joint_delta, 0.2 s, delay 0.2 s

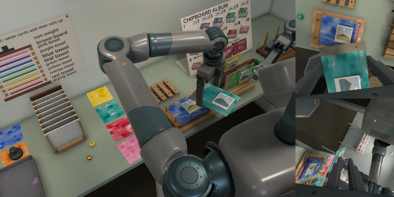R joints 82 70 -88 106 -22 78 -16, 437 -240 220, -41 86 -31, -36 17 92, 16. L joints 103 11 -94 111 -79 84 -49, 470 -49 165, 0 0 -100, 53 -85 0, 119. Torso joints 625. Camera -182 380 966, 66 -18 -73, -33 -94 -7

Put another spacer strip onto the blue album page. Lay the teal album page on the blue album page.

R621376511438272645418500 L487561449496473468856494
